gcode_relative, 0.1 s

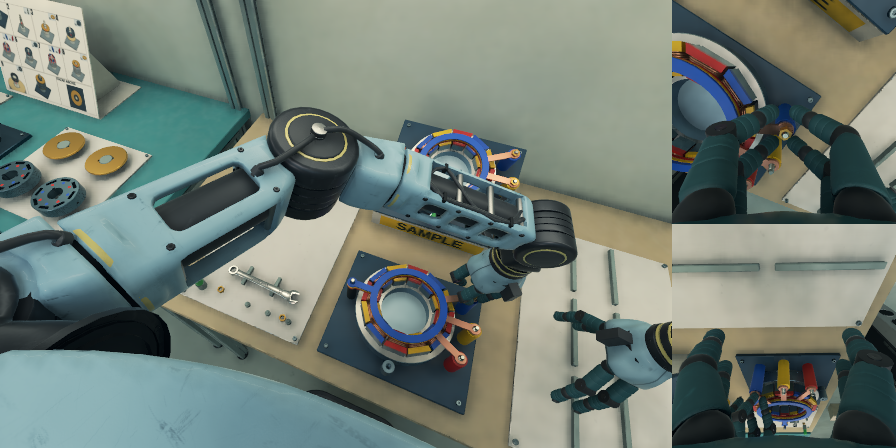R 349 -292 987, 0 26 -97, -100 1 0, 112, tips 19 -66 132, 19 66 131, -19 66 131, -19 -66 131. L 417 -132 974, 6 4 -100, 51 -86 0, 9, tips 18 13 131, 19 -12 131, -19 -13 131, -19 11 130. Base. Camera 114 20 1530, 51 21 -83, 38 -93 0

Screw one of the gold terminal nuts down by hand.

T2 G91 G1 X-0.8 Y1.2 Z0.1 A0.0 B-0.2 C3.7 S16.0
T2 M100 (thumb) 0.0 5.8 -0.1
T2 M100 (index) 0.0 -6.2 -0.2
T2 M100 (middle) 0.0 -5.8 0.0
T2 M100 (ring) 0.0 7.4 1.8
